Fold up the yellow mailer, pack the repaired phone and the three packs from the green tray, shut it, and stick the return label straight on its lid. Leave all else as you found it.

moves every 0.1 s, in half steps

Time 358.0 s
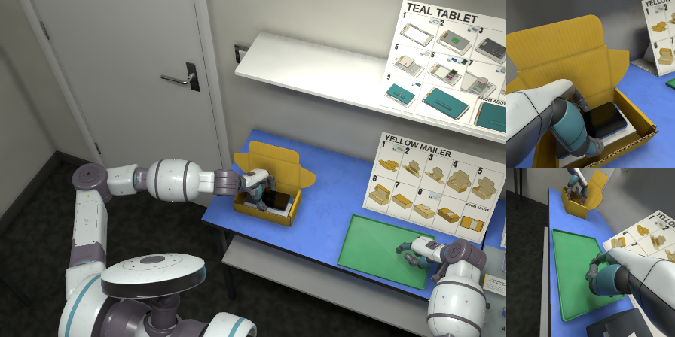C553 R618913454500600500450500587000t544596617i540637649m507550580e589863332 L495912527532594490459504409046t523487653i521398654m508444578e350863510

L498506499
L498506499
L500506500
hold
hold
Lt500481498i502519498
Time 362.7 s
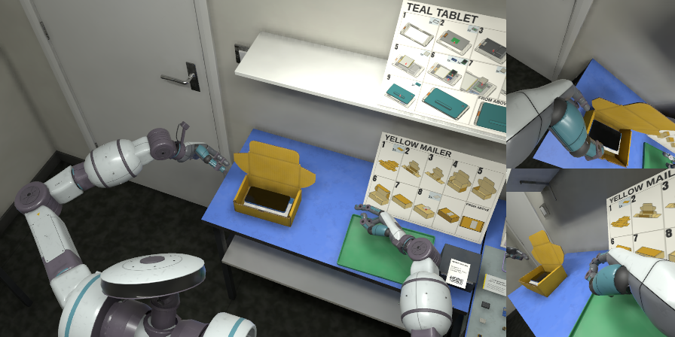C553 R572907487420557520518491598000t544596617i540637650m507550580e589878339 L456883543583543465501435424053t521492653i521392654m508446593e308863493

R456506528498520530500 L475486523467480495500
R458504530498520530500 L477484520467482495500
R457506531498520533500 L485490517466484499500
R454506534499518531500 L495494514465488504500
R444506539498512520500 L502496513463490505500
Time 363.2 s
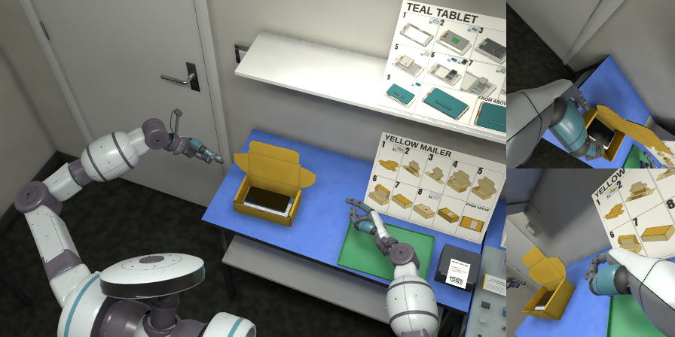C553 R560907495412535532534499594000t544596617i540637650m507550580e588882339 L452880547589531466509416447053t521492653i521392654m508446593e308863493

R435510541e499522528 L502498513463490505500
R429512541 L502498513463490505500
R432514541 L501498511465490506500e525490517
R433518540e498522538 L502496510465490506500
R434518538 L502496510465490506500
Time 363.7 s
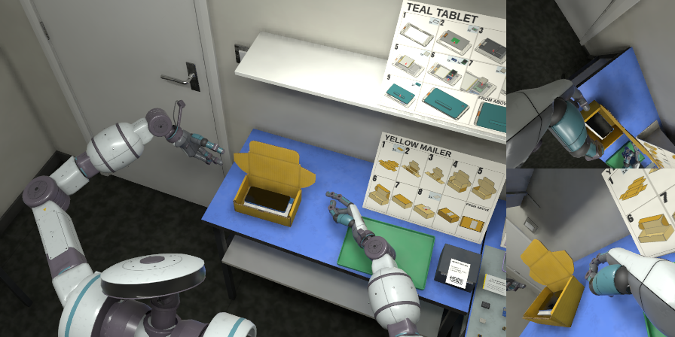C553 R543911505412534533535501594000t544596617i540637650m507550580e587888348 L453879550591524466517404477053t521492653i521392654m508446593e314861497

R434514538 L502494513463490505500
R440514538 L502496513463490505500
R461508527 L502496513463490505500
R484502510 L504496511463490505500
L503496508465490504500
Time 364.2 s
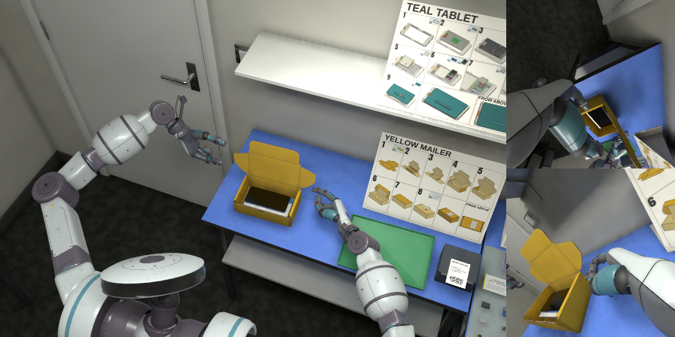C553 R533913511412534533535500594000t544596617i540637650m507550580e586892356 L454877553593517467522403510053t521492653i521392654m508446593e321861501

L502496507465490504500
L501496508463490505500
L499498510463490505500e522496509
L499496510463490505500
L501494508463490505500
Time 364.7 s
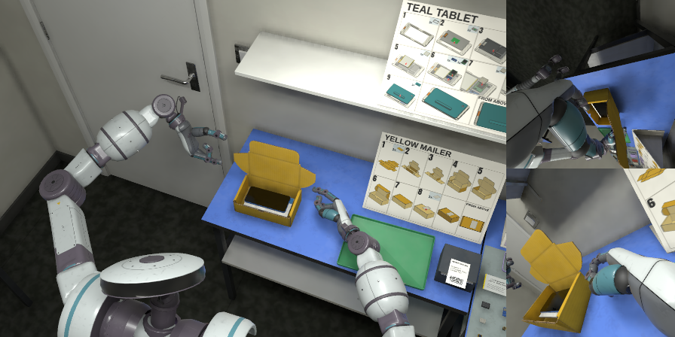C553 R533913511412534533535500593000t544596617i540637650m507550580e586891355 L454876555595511472523412542053t521492653i521392654m508446593e327861503

L502496507463490505500
L502498510466490505500
L502500507479494503500
hold
L498500499498500499500
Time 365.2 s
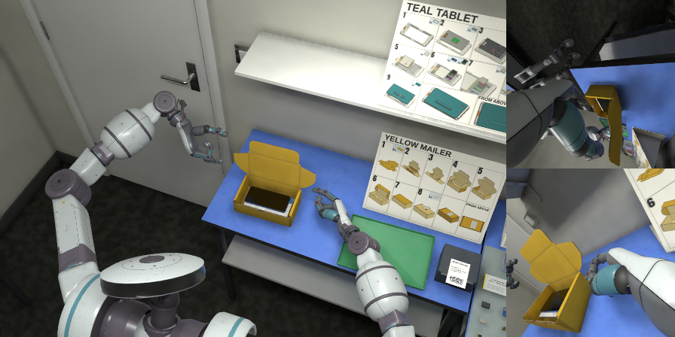C553 R533913511412534533535500593000t544596617i540637650m507550580e586891355 L454875557596509475522423559053t521492653i521392654m508446593e331862505

hold
L500500500
Rt501497503i499501499m500500501
Rt501475524i497508495m500503517
Rt495427539i493512491m499526547
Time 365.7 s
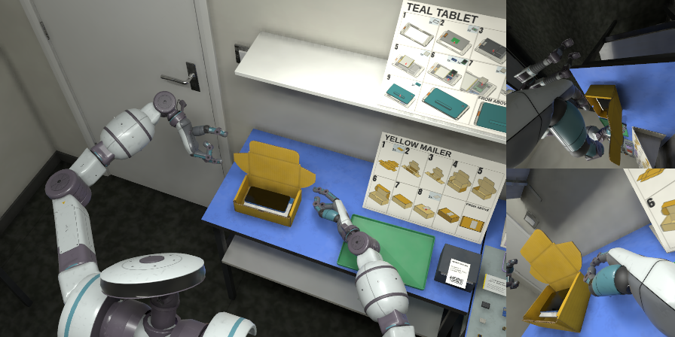C553 R533913511412534533536500593000t545584631i538640647m507551589e586891355 L454875557596509475522423559053t521492653i521392654m508446593e331863505

Rt485382522i492520485m499572558
Rt478386492i493512489m498601535
Rt483428480i496511489
Rt491466479
Rt498488490m500517492
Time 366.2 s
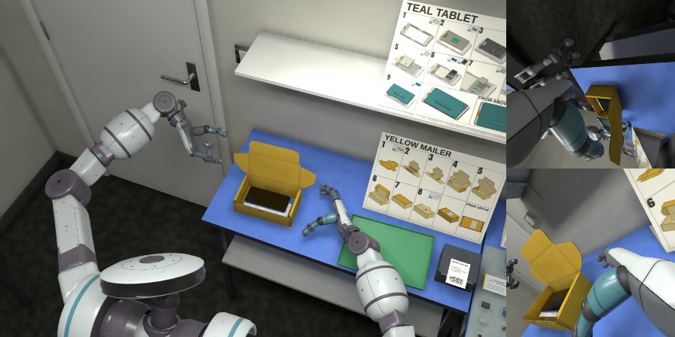C553 R533913511412534533535500593119t523458634i530659631m505653635e586891355 L454875557596509475522423559053t521492653i521392654m508446593e331863505

Rt503495495i500502499
hold
Rt497500497 Lt500507500i501490498m500498507
Rt496500498m500501500 Lt498524497i503475493m498482529
Rt496500499 Lt498540488i506457482m497439546
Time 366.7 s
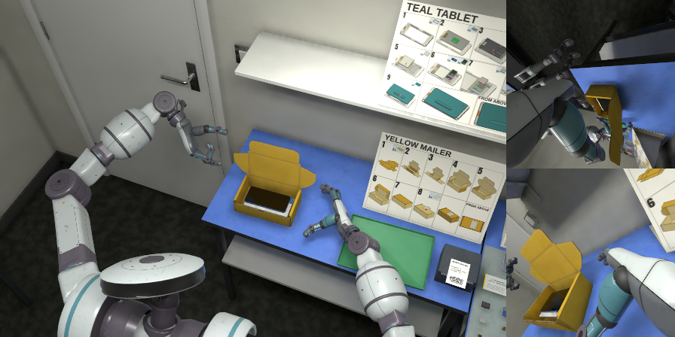C553 R533913511412534533535500593119t522455630i530660630m506660631e586891355 L454875557596509475522423559079t520506652i523376651m507438612e331863505

Lt502541482i507460480m498407533
Lt500529482m499414509
Lt500516486i503488491
Lt500507492m500480492
hold
